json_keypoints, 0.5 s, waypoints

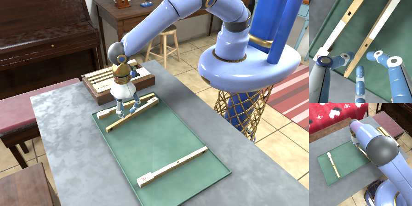R 631 31 60, 0 0 -100, -20 98 -1, 30, tips 0 -23 147, 20 12 147, -20 11 146. Base. Camera 878 666 675, -39 -65 -65, -86 52 0
{"arm": {"points": [630.7, 31.6, 179.9, 635.8, 6.6, 60.0, 625.8, 55.4, 59.7], "thumb": [0.0, -22.8, 146.7], "index": [19.9, 11.8, 146.5], "middle": [-19.9, 11.3, 146.3]}, "base": [0.0, 0.0, 0.000]}

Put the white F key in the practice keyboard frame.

{"arm": {"points": [630.9, 36.8, 175.1, 636.6, 12.3, 55.1, 626.5, 61.3, 55.0], "thumb": [0.0, -22.9, 146.7], "index": [19.3, 11.1, 146.8], "middle": [-20.1, 11.2, 146.3]}, "base": [0.0, -0.3, 0.000]}
